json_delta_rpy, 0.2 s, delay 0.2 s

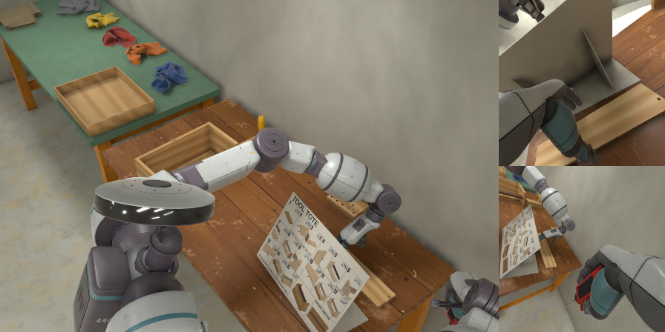R 747 -278 422, 3 2 -100, 57 82 3, 32, tips -1 31 149, 31 77 153, 8 89 155. L 760 214 74, 0 -1 -100, 96 27 0, 103, tips 21 4 153, 30 -119 154, 6 -120 154. Base. Camera 80 -778 1500, 22 72 -66, 95 -31 -1

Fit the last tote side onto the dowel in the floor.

{"right": {"grip": 0.14}, "left": {"position": {"x": 0.8, "y": -1.1, "z": -3.8}, "rotation": {"roll": 0.2, "pitch": -0.1, "yaw": 0.0}}}
